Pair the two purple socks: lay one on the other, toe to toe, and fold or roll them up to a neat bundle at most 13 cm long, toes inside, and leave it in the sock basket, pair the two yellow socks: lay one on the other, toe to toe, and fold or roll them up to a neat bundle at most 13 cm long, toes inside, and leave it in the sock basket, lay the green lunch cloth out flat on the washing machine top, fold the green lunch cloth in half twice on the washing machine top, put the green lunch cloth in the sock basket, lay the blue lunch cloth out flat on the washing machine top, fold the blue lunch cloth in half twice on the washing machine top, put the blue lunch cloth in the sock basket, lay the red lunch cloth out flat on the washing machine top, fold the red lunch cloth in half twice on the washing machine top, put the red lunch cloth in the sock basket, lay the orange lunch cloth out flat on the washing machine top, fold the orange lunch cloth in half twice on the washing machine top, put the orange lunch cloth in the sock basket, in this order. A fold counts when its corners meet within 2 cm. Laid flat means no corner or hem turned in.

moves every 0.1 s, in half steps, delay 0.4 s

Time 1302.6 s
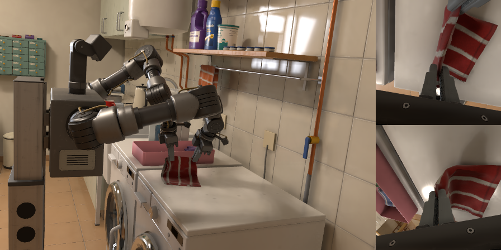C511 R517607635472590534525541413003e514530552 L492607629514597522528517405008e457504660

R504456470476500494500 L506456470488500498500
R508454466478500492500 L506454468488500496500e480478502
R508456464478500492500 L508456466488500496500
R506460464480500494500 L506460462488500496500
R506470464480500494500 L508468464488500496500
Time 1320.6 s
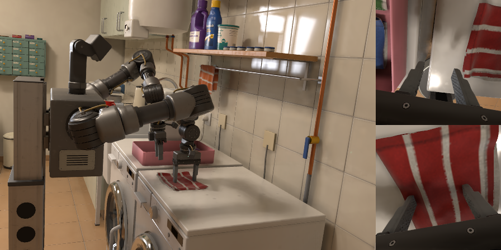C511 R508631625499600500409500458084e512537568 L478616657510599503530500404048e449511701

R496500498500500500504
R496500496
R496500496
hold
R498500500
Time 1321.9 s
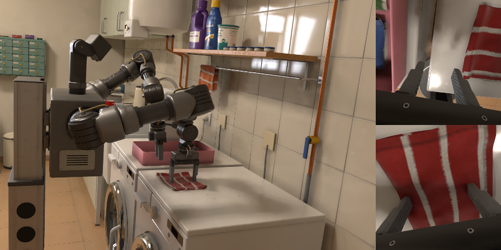C511 R506631624500600500409500458096e512537567 L478616657510599503530500404048e449511701

R504482502500492502488
R506482504498486504500
R508484504498482506494
R510484506500476508500
R514484506500472508494
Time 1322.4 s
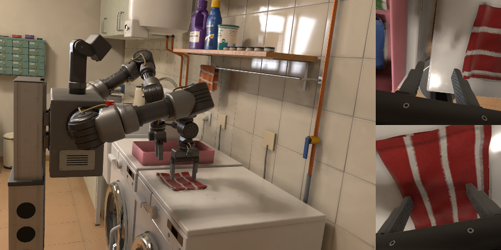C511 R507627624499600500410499456084e511534566 L478616657510599503530500404048e449511701

R514484506500468508500
R514486506500466508494
R514486508500464508500
R512490508500464508494
R510492508500466506500
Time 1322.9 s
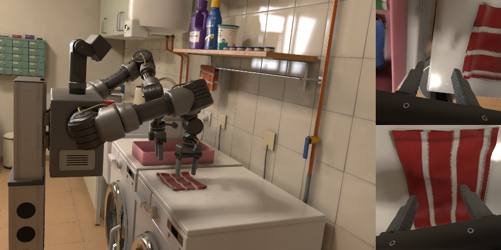C511 R509623625493600499421494440072e510532568 L478616657510599503530500404048e449511701

R508494506502468504500
R506496506502470504500
R504500506502470504496
R502502508502470504500
R500500512504468504500e488490514
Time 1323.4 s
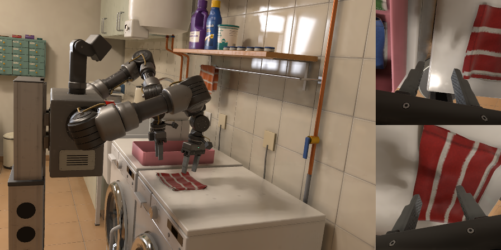C511 R512620627487599496443489418060e507530572 L478616657510599503530500404048e449511701

R500500514506468504500 L500500498
R500498514506468502496 L502502494
R498500516506468502500 L504504490500498498500
R498500518506468504500 L506506486
R498500518504470504500 L506508482500498496500
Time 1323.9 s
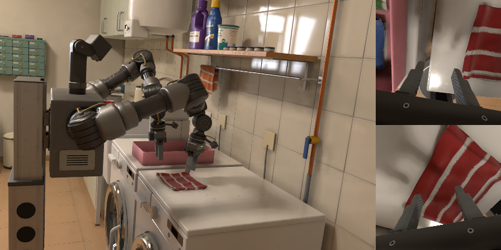C511 R513620629485599495468490406056e505528576 L478616657510599503530500404048e449511701

R496498520504470502495 L508508480500496496500
R494500520504472502500 L508510478500496496500
R494500518504474502500 L510510476500496496500
R494500518504476502500 L510512474500496496500
R494500520504478500500 L510510472500496496497
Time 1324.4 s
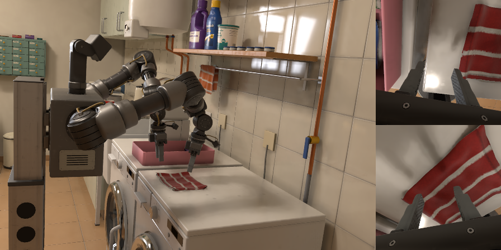C511 R513620633484599495493494400052e503528580 L479617654511599503531499405048e451512698

R492502522502478500500 L510510472500496494500
R490504526500480500497 L510510474500496494497
R488506530500480500500 L510510476500496496500
R488510532498482500500 L508510478500496496500
R488512532498482500500e476522538 L506508482
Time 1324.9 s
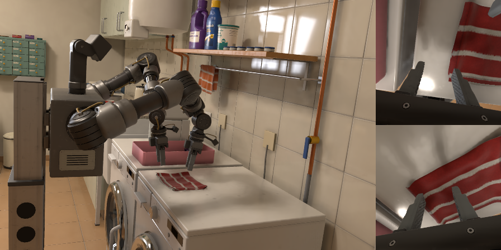C511 R511620639484598495517497402047e498528586 L481620647515599504534498406048e456515691

R488512530500486498500 L506506486498498498500
R490510524500490500500 L506504488
R494506516500492500500 L504504492500498498500
hold
L500500498
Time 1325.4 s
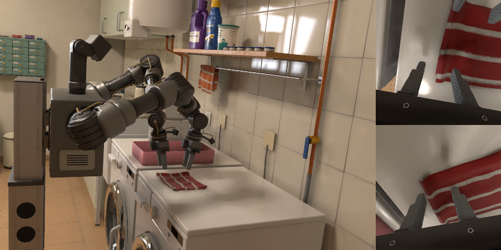C511 R508622646484598491534497406044e492532596 L483623642518598504537497407045e460516686

hold
hold
hold
R500502500500500500496 L500502500500500500497
R500506502500500500493 L500506500500500500495
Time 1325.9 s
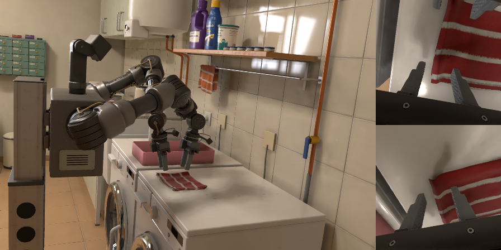C511 R507623649485598490538497408044e490533598 L484623641519598504538496408045e460517685

R500512502 L500510500
R500516502500500500497 L500514500498502500496
R502516502 L500516500e504506500
R502514502 L500516500e506508496
R500514500 L500514500
R498514498 L500514498
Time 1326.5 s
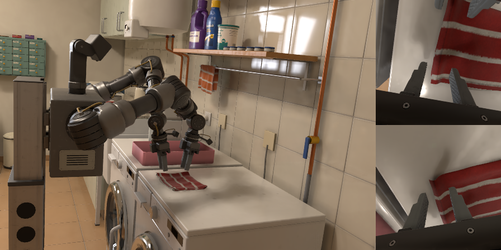C511 R507625649485598490538497407034e490535599 L484625641519598504538496408036e461518685

R498514500e504516502 L500512500
R500510500e504518504 L500512500
R500508500 L500508500
R500506500 L500506500
hold
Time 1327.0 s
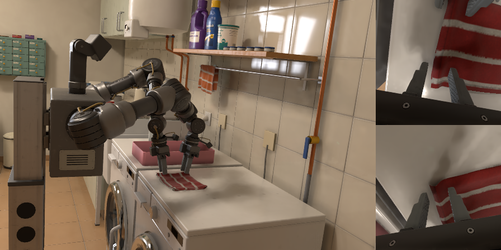C511 R508629649485598490538497407034e491538600 L484629641519598503537496407036e463521685

R500502500 L498502500
hold
L500502500
hold
hold
